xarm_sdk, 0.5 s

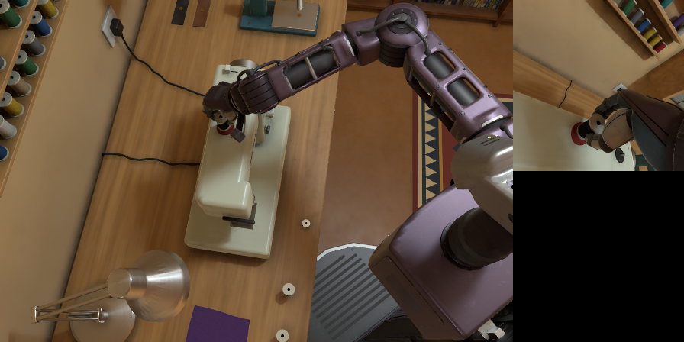R 539 99 323, 1 -1 -100, 91 42 0, 23, tips 12 20 104, 19 57 106, 6 55 105, -9 36 47, -18 35 43. Camera 98 265 1253, 30 -16 -94, -59 -81 -5
arm.set_servo_cartesian([539.0, 99.3, 323.4, 179.9, 0.6, 115.1])
arm.set_gripper_position(241)
arm.move_thumb(12.4, 20.3, 104.4)
arm.move_index(19.5, 56.7, 105.5)
arm.move_middle(5.6, 55.0, 104.7)
arm.move_ring(-8.8, 35.7, 46.7)
arm.move_little(-18.4, 35.3, 42.8)

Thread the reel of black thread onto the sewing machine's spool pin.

arm.set_servo_cartesian([538.6, 98.9, 309.9, 179.9, 0.6, 115.1])
arm.set_gripper_position(85)
arm.move_thumb(13.8, 33.4, 101.3)
arm.move_index(18.1, 46.9, 102.7)
arm.move_middle(5.5, 51.4, 103.2)
arm.move_ring(-9.0, 36.0, 46.4)
arm.move_little(-17.9, 34.6, 43.0)
